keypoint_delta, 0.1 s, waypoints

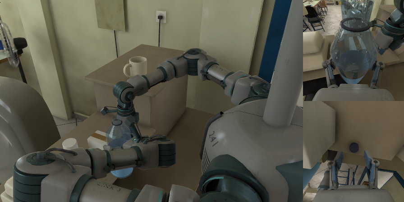R -105 653 790, 0 100 1, 24 0 97, 60. L -127 549 646, -71 35 62, 66 1 75, 76. Base. Camera 901, -1 51 86, 100 1 0

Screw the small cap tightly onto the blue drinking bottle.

R500499500500500500500500500 L501500500491500493505500506 B500500500
